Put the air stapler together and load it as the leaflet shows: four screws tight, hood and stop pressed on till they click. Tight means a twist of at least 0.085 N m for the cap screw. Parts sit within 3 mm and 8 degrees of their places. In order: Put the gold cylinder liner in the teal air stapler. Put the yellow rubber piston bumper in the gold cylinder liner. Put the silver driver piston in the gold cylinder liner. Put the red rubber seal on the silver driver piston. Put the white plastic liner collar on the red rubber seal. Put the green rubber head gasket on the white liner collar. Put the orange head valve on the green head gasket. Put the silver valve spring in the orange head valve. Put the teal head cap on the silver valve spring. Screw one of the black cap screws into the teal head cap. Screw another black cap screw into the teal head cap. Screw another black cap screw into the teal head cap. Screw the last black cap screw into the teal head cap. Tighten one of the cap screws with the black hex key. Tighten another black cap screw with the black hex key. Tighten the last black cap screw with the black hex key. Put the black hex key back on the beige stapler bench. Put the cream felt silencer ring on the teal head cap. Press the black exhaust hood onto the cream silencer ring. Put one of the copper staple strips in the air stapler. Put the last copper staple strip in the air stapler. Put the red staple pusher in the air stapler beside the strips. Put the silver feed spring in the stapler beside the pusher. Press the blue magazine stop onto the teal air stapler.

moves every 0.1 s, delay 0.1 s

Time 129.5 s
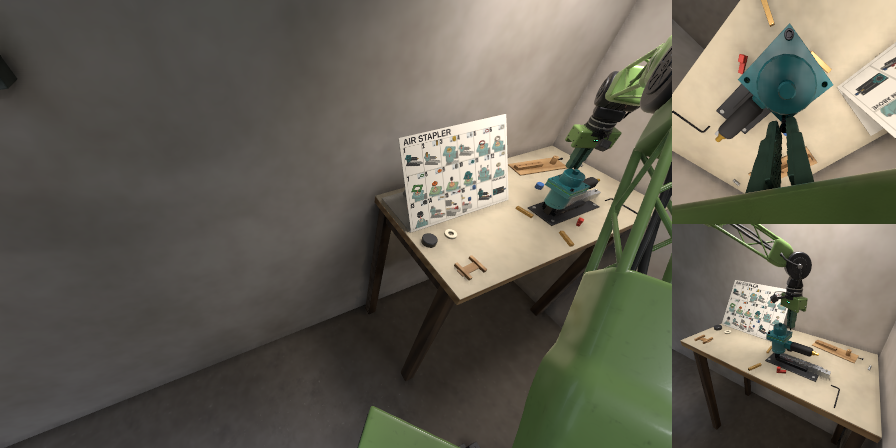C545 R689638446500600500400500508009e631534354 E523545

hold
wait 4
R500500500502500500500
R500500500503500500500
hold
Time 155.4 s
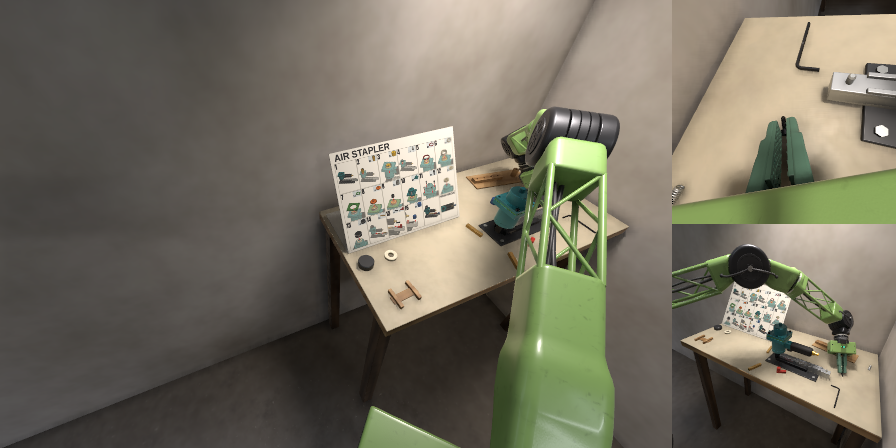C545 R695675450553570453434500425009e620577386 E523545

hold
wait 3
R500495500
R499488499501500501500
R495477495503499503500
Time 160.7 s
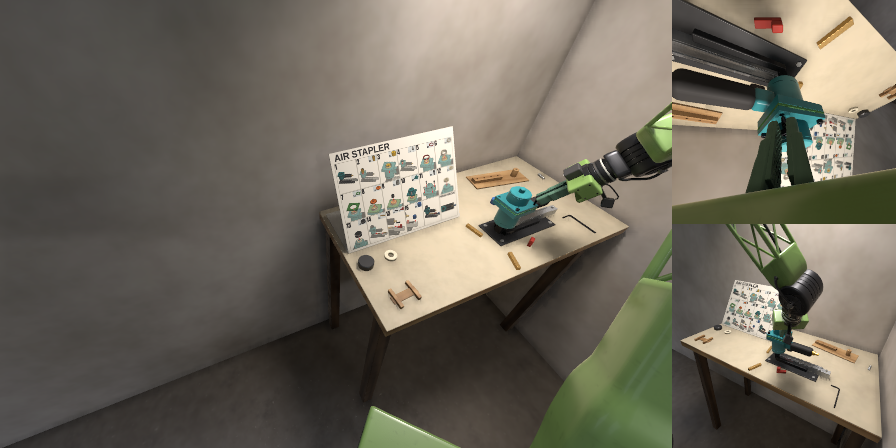C545 R643638409447581525456500410009e625506327 E523545

R500500499
hold
hold
R500502500
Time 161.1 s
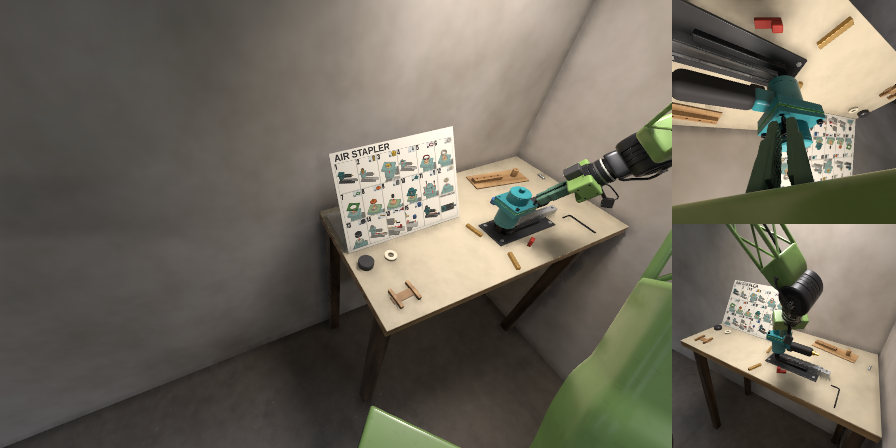C545 R643638409447581525456500410009e625506327 E523545

R500504500
R500505500
R500504500
hold
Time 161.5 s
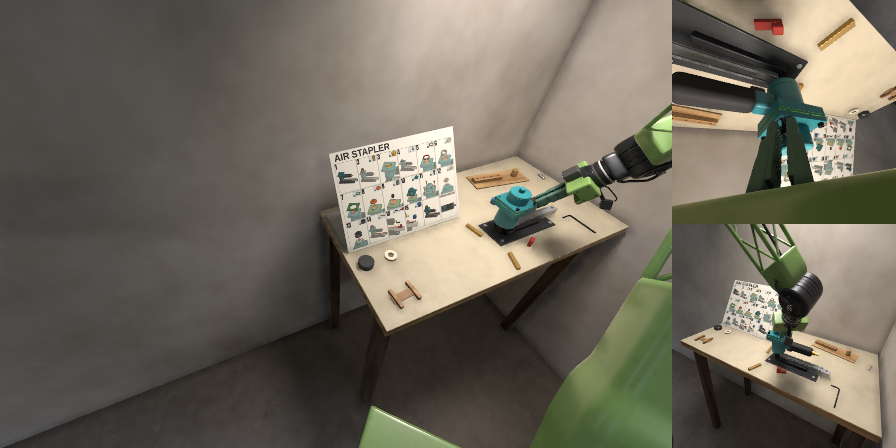C545 R642640409447581525456500410009e626507328 E523545

hold
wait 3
R500502500
R500504500
R500505500
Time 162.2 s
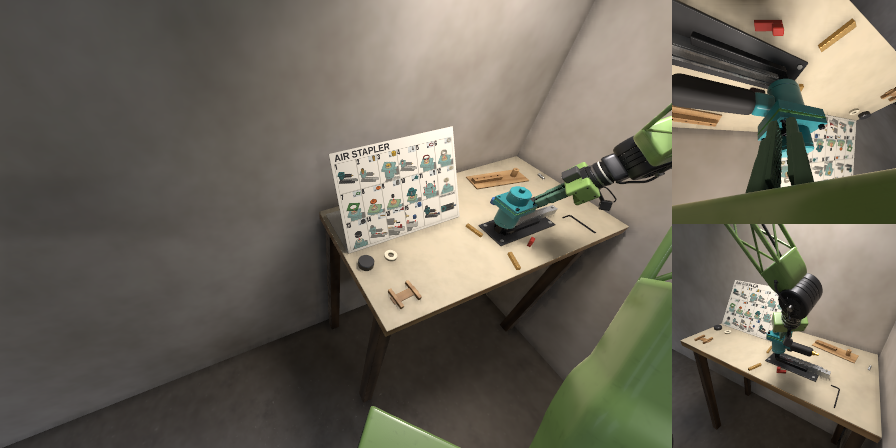C545 R643641409447581525456500410009e626507328 E523545

R500504500
hold
hold
hold
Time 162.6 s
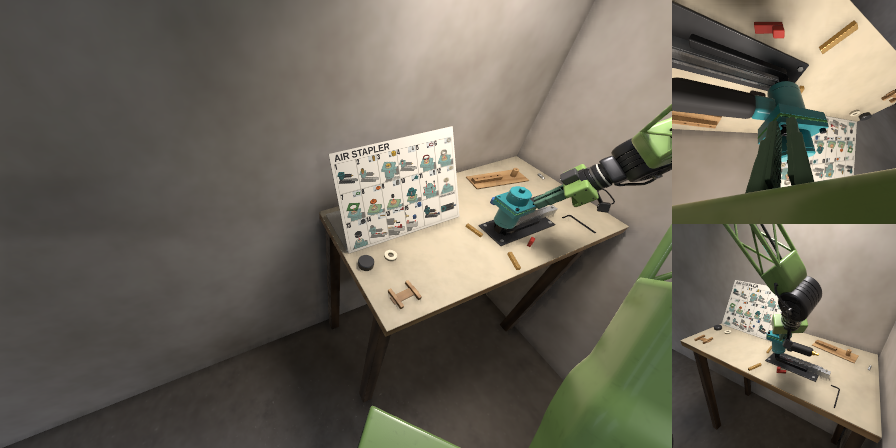C545 R643642409447581525456500410009e627508329 E523545

R500500500500500500515
R500500500500500500506
hold
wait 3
R500499500500500499500
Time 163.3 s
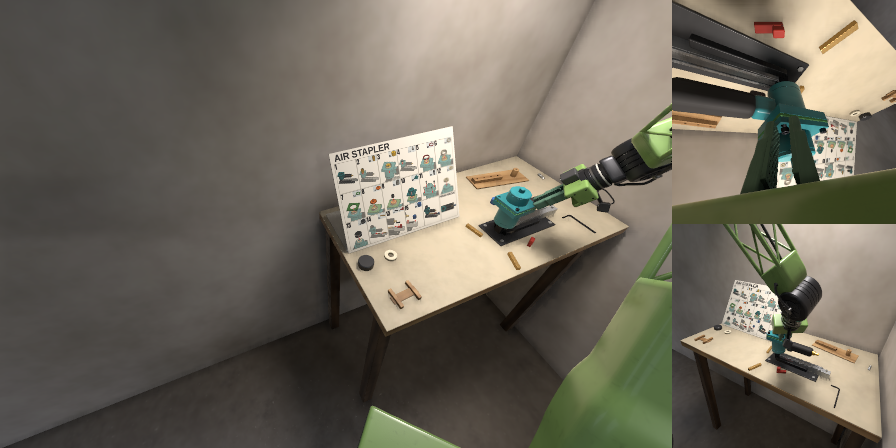C545 R643642409447581525456500410015e626508329 E523545

R501498500499499497500
R501498499496499492500
R502499499494499487500
R501499499492498482500
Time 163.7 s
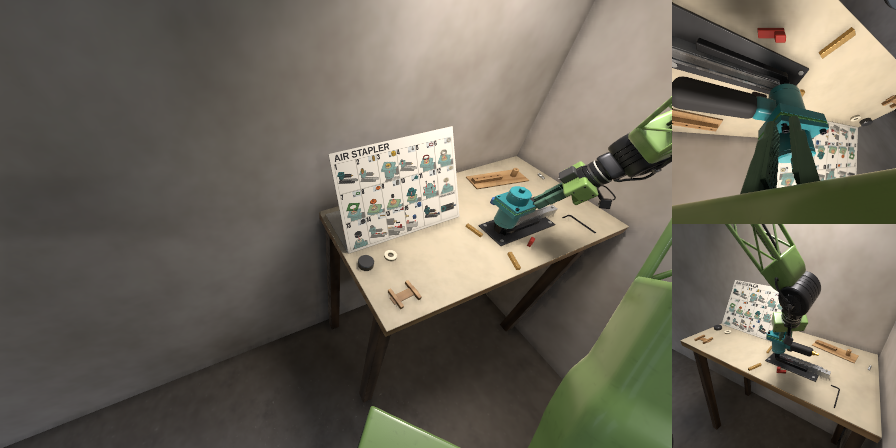C545 R643641409454586522457500410015e624507328 E523545

R502501499491497478500
R502502499490497477500
R502501499490498477500
R502503500492498480500
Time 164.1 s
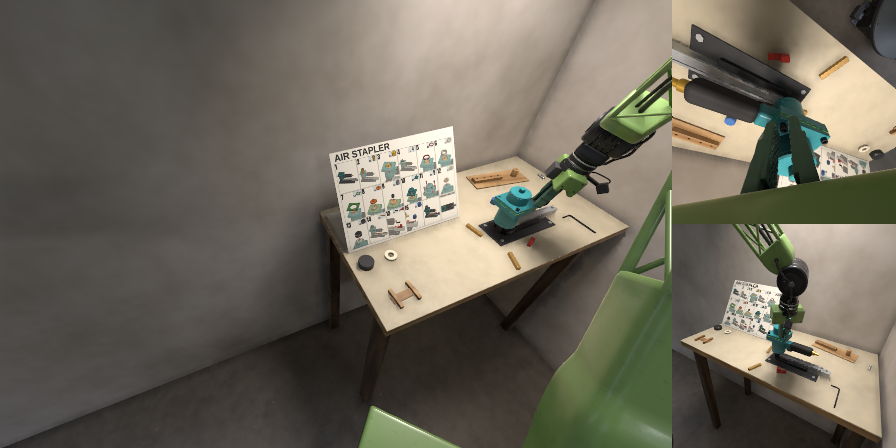C545 R644642408481598508461500408015e613502330 E523545

R502503500494499485500
R502503499496499491500
R501503500
hold
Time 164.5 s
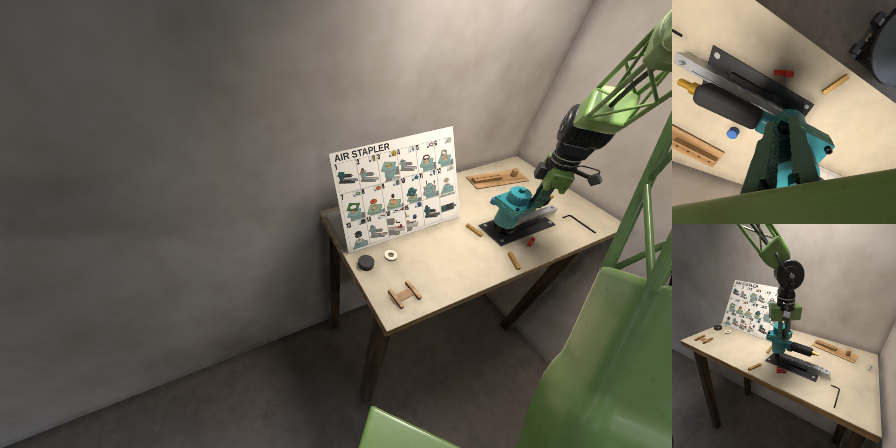C545 R645643408499600500463500407015e606501332 E523545

hold
hold
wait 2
R502500495500500499503
R505500492500500499503
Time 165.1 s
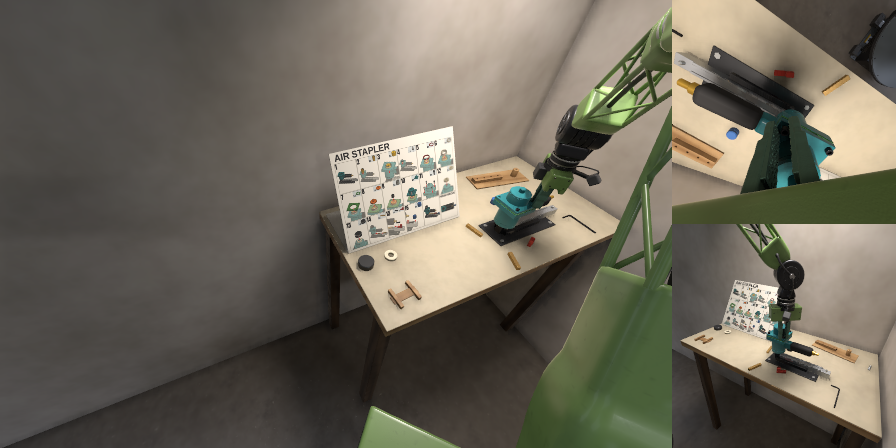C545 R645643408500600500463500407015e606501333 E523545

R505500497500500500503
R504500506500500500494
R496500511
R488501512
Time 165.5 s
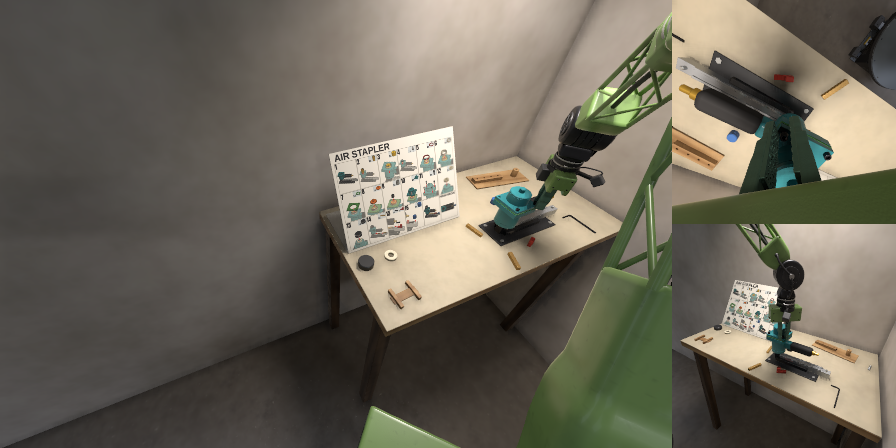C545 R646643407500600500463500407013e606501332 E523545

R487501505
R493501497
R505500491
R512499489
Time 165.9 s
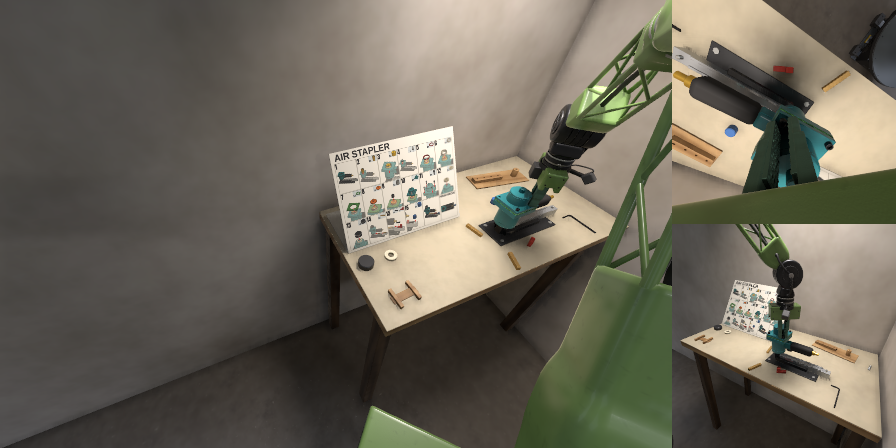C545 R642643409501600500463500407013e604501333 E523545

R512500495
R506500503
R496500510
R488500511
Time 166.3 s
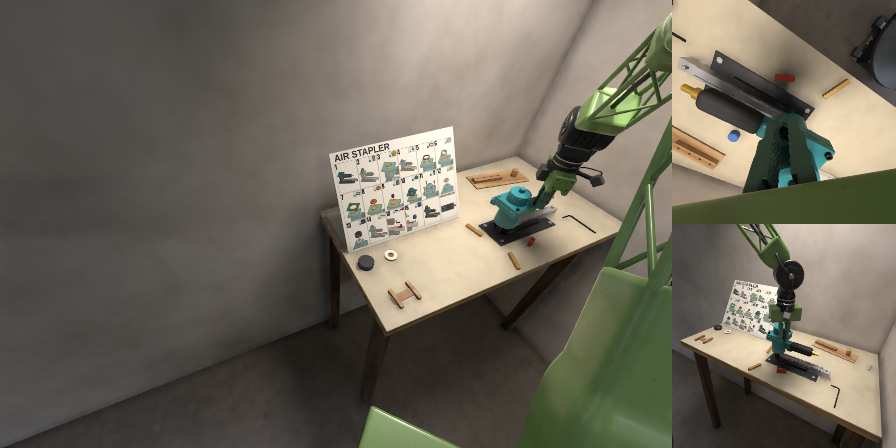C545 R646643407500600501463501407013e606501332 E523545

R487500505
R493500497500500500500
R505500491
R512500490
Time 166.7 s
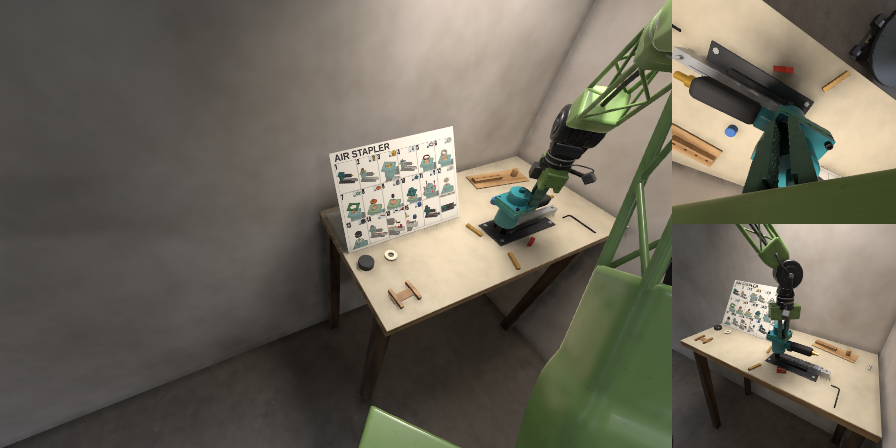C545 R642643409501600500463500407013e604501333 E523545

R512500495
R506500503
R495500510
R488500511
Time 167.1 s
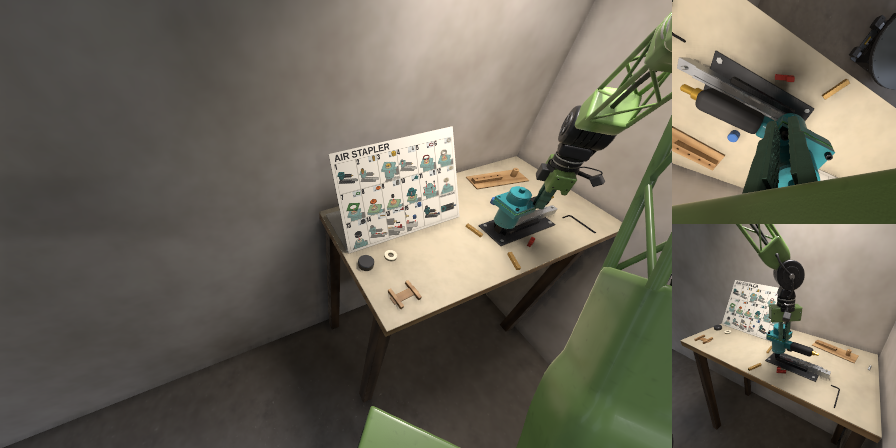C545 R646643408500600500463500407014e606502333 E523545

R488500505
R494500497
R505500491
R512500489
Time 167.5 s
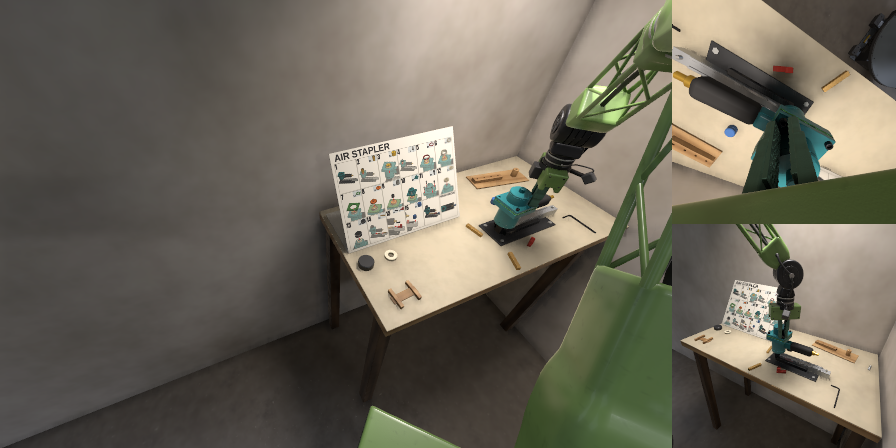C545 R642643409500600500463500407013e604501333 E523545

R512500495
R506500503
R495500510
R488500511
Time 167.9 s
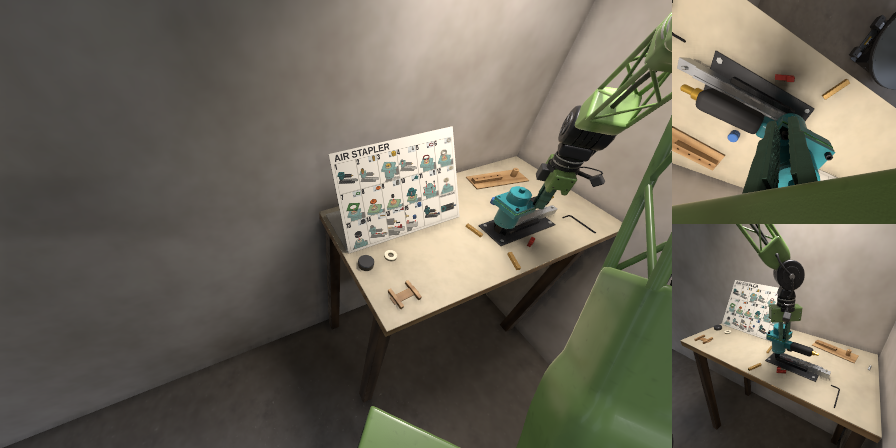C545 R646643407500600500463500407013e606501332 E523545

R488501505
R494501498
R505500491
R512499489
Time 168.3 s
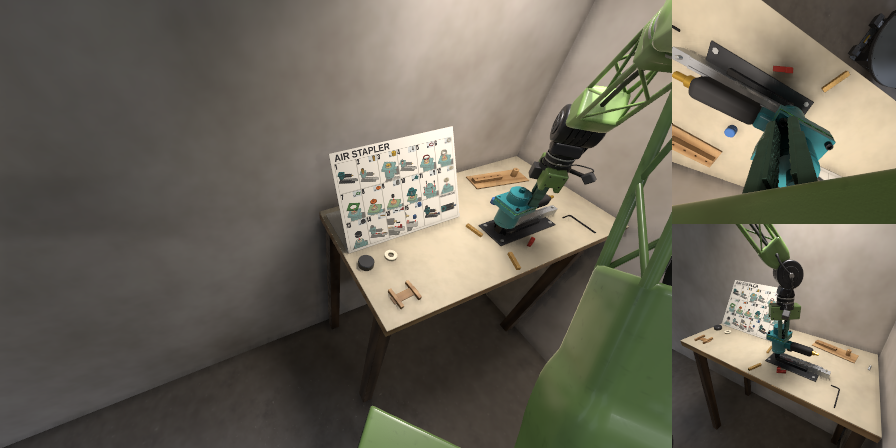C545 R642643409500600500463500407013e604501333 E523545

R512500495
R507500503
hold
hold
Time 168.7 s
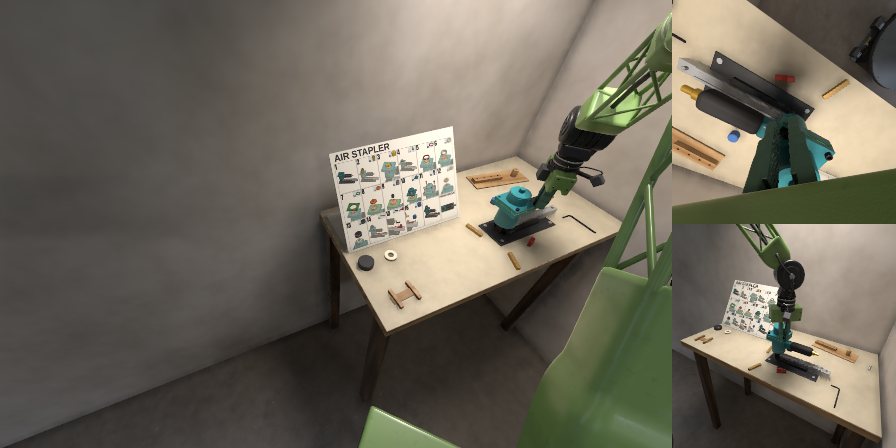C545 R647643408500600500463500407014e607501332 E523545

hold
R493501507
R486501511
R487501506
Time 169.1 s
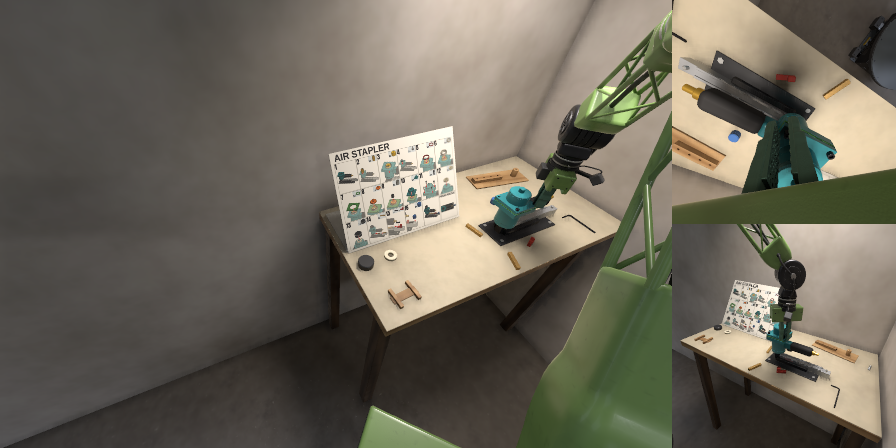C545 R646643408500600500463500407015e606502333 E523545

R494500497
R505500491
R512499489
R512500495
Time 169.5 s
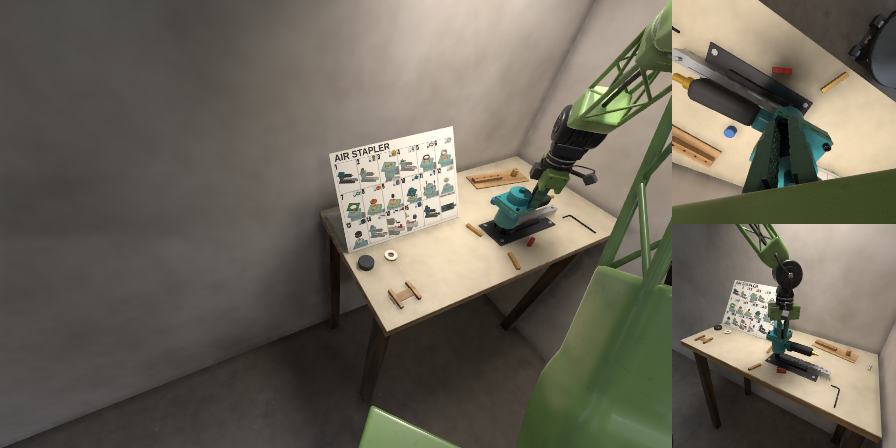C545 R643643408501600500463500407014e605501333 E523545

R505500503
R495500510
R488500511
R488500505
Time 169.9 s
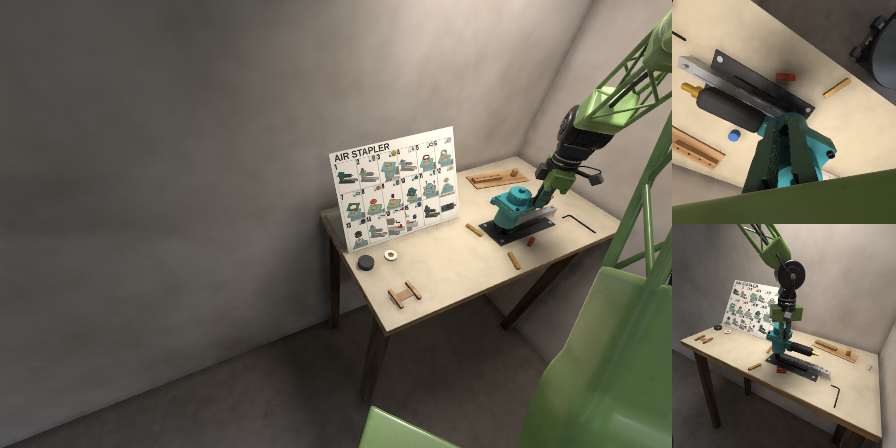C545 R645643408500600500463500407015e606502333 E523545

R494500498
R505500491
R512500489
R512501495
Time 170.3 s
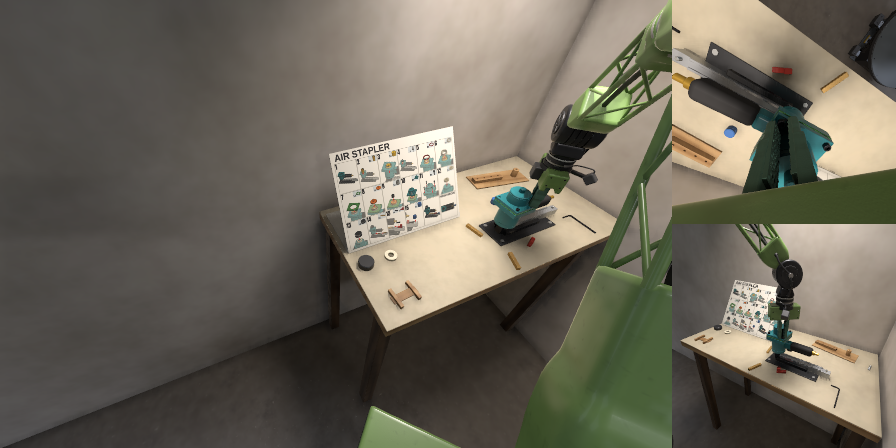C545 R643643408501600500463500407014e605501333 E523545

R507500503
R497500509
R487500511
R487501505
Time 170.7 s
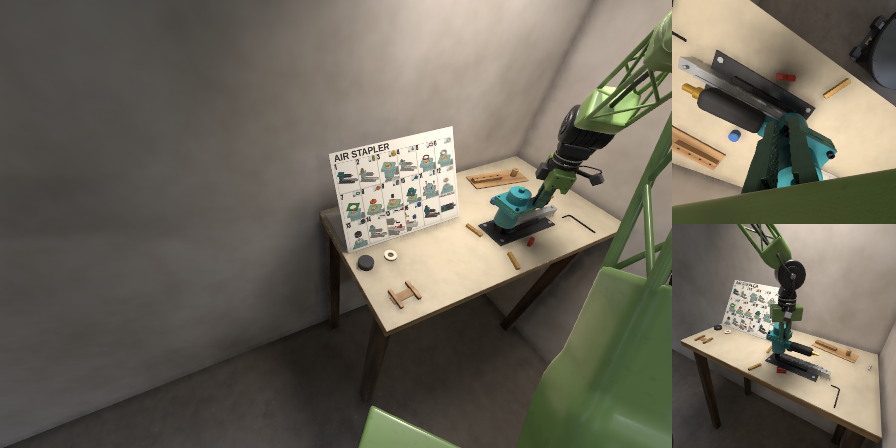C545 R646643408500600500463500407015e606502333 E523545

R492501498
R503501492
R513500490
R513500495
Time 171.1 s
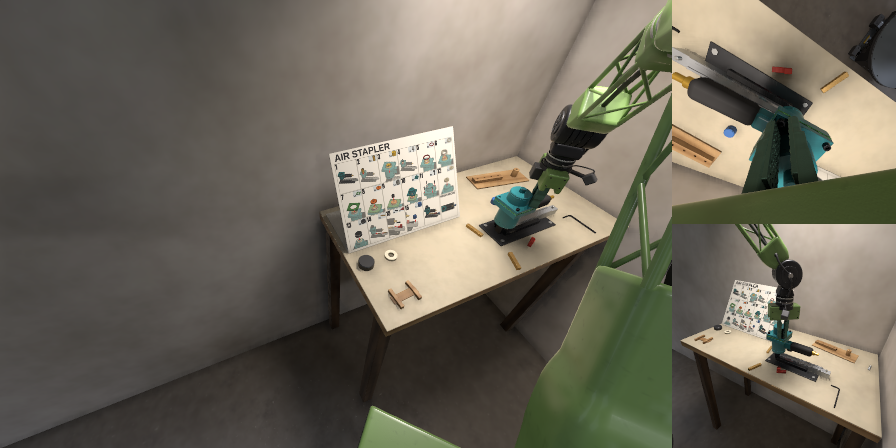C545 R643643408501600500463500407014e605501333 E523545

R506500503
R496500509
R488500511
R488500505
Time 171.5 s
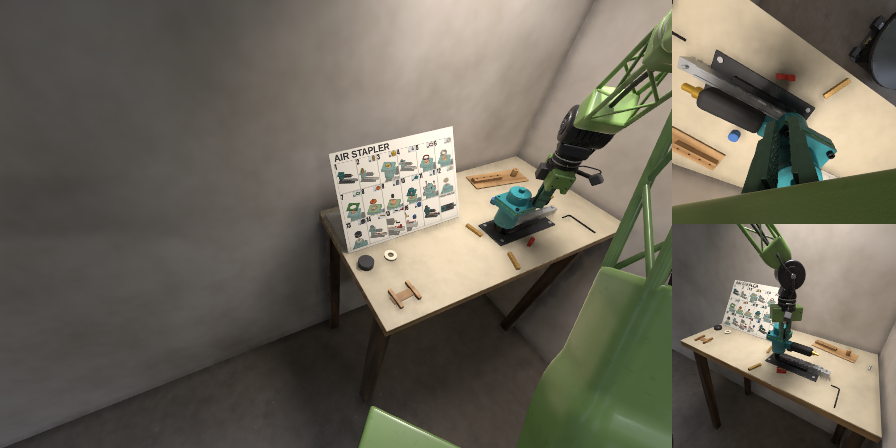C545 R645643408500600500463500407015e606502333 E523545

R492500499
R500500496
R505500497
hold
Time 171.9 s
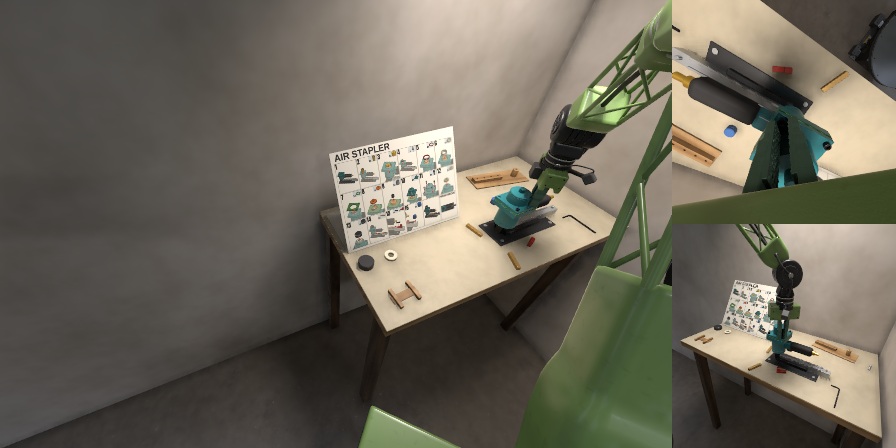C545 R643643408500600500463500407013e604501333 E523545

hold
R500500500
hold
hold
hold
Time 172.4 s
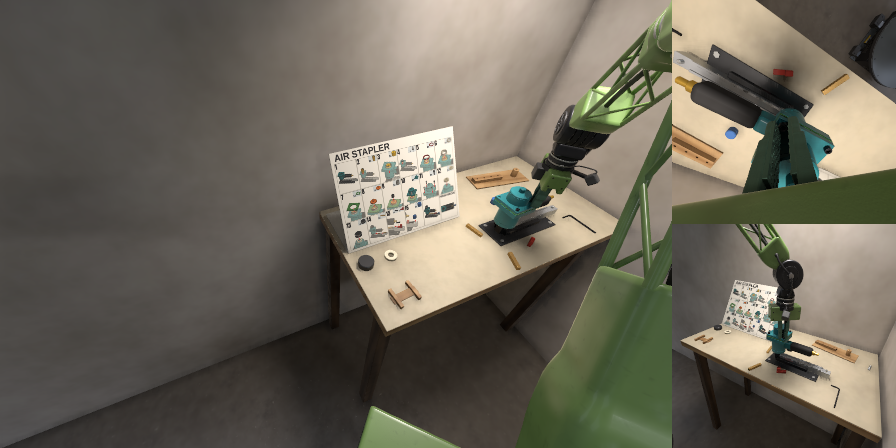C545 R644643408500600500463500407013e605501333 E523545

R500495500500501500500
R499489501500503501500
R498481503501510502500
R497477505502518503507
R496478506503526504500
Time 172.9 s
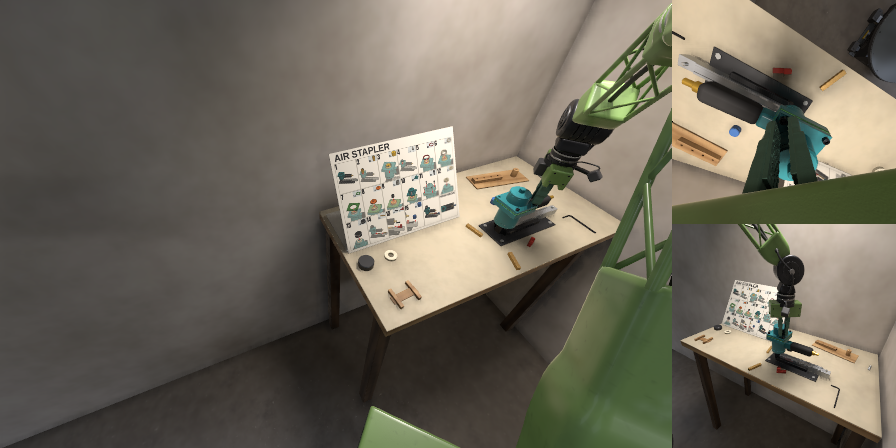C545 R643639409499600501456500410013e604499331 E523545

R495483508504531505500
R495488510505533505500
R495489510506534505500
R496492510506534504500
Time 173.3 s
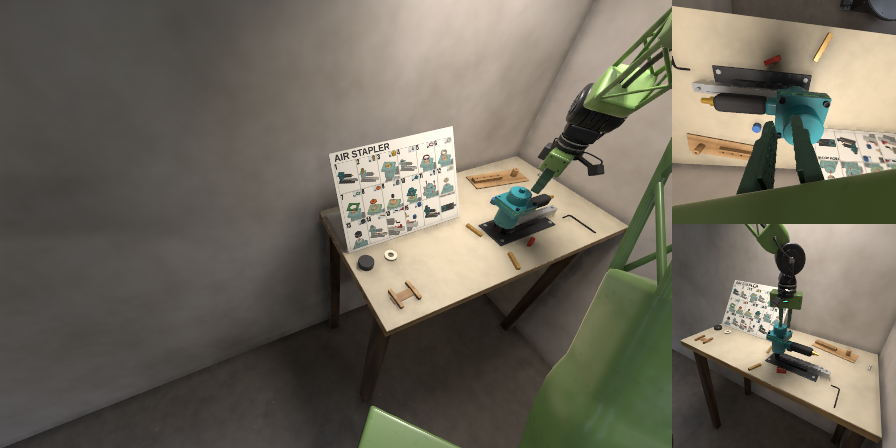C545 R641631412494600508423501437020e603496327 E523545

R496495510506534503500
R497498511507534502500
R497498510507534501500
R498499509507532500500
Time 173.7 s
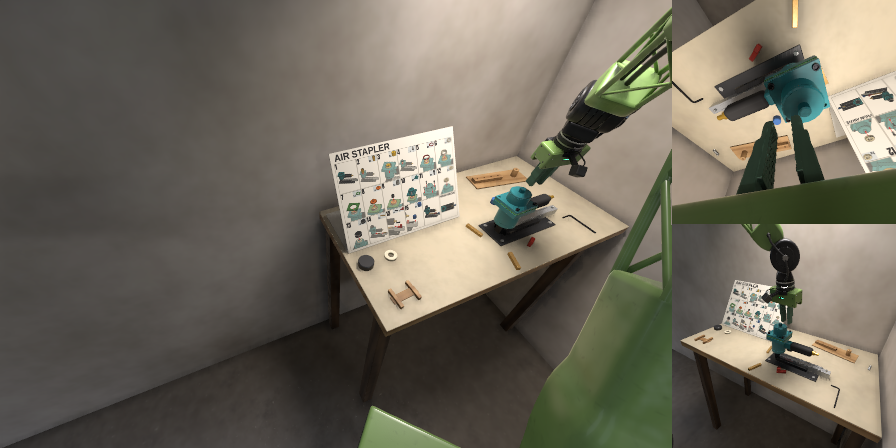C545 R640629416497598520402500483020e601494324 E523545

R499500508507530499500
R500500507506527499500
R499501506505524499500
R500501506504522498500
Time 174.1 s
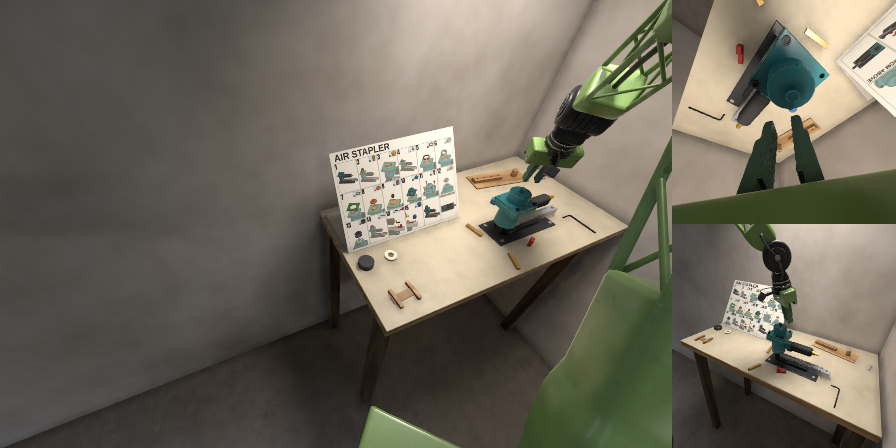C545 R639628420508596528404500527020e597492323 E523545

R501501505504521498500
R500500504504520498500
R500501504503519498500
R500501504503518498500
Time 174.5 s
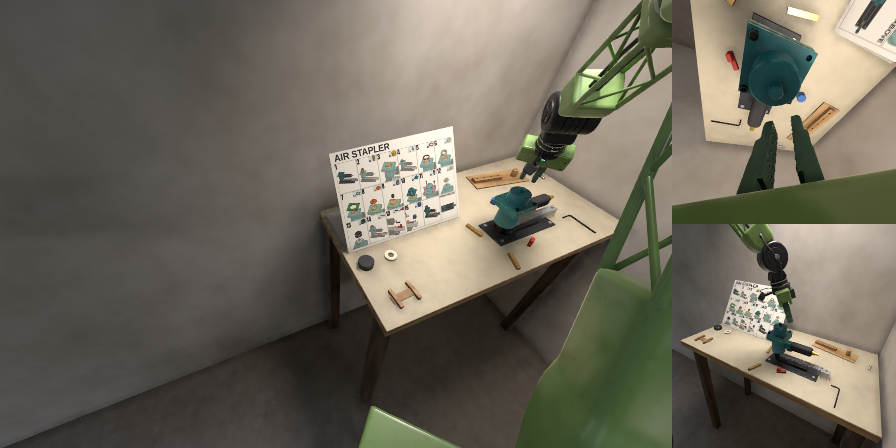C545 R639629422520594529417500556020e593492325 E523545

R500501503503518497500
R500500502503518497500
R500500503502519497500
R501501503502521497500
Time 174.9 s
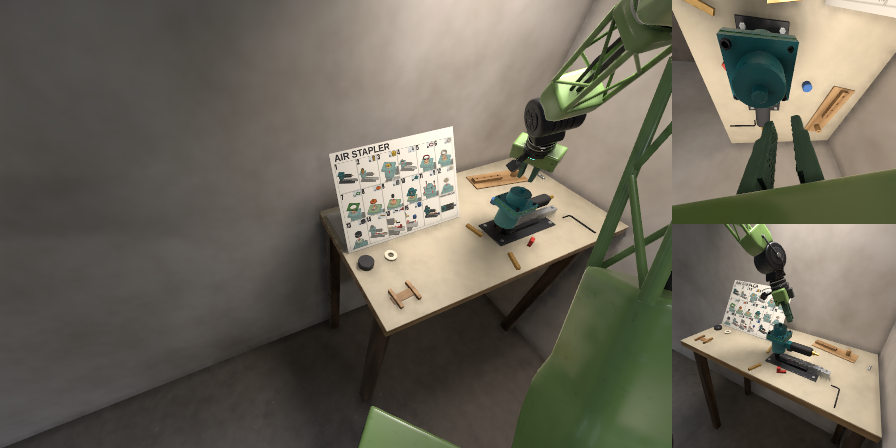C545 R639629423530591527434500575020e590493327 E523545

R500501503502522496500
R500500503502524495500
R500500503502527495500
R499501502502530494500
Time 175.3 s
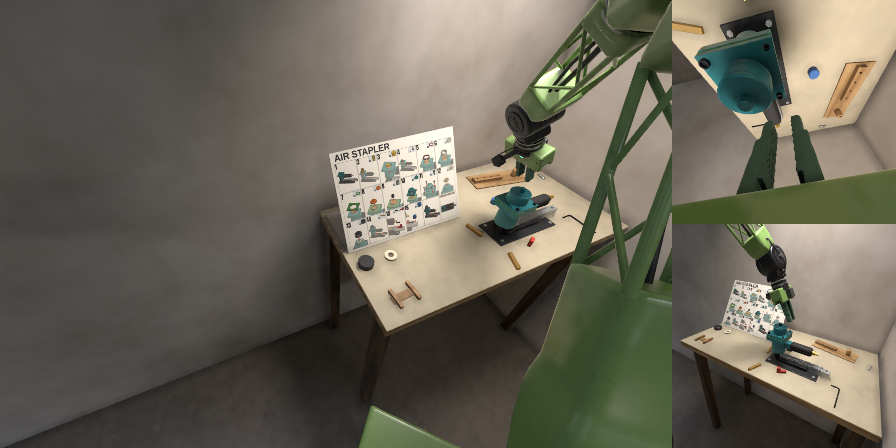C545 R640629425542589517462500592020e586495332 E523545

R499502502501532493500
R497502502500534493500
R497504501499535493500
R496505500498534493500
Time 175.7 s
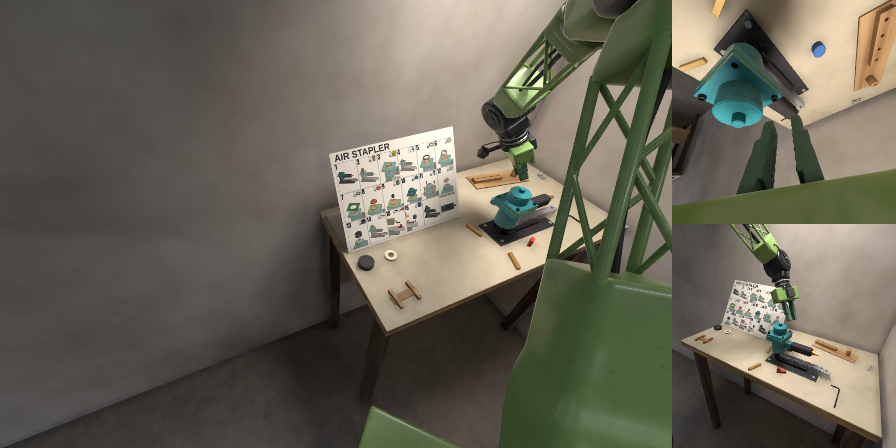C545 R639630425554584496508500600020e583502342 E523545

R495508501497534493500
R494513501496534494500
R493520501495534494500
R493530500495534495500
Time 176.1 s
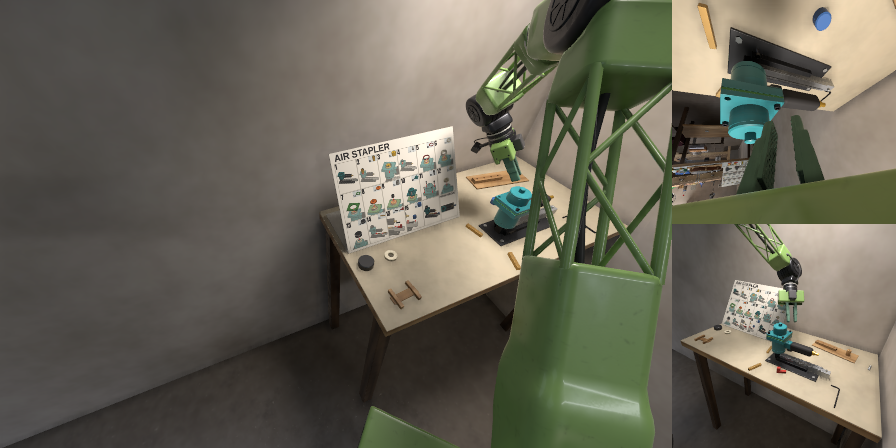C545 R637633426552579466555500583020e583515357 E523545

R492543501495533496500
R492552501495531496500
R492556501494528497500
R494551497495523498500
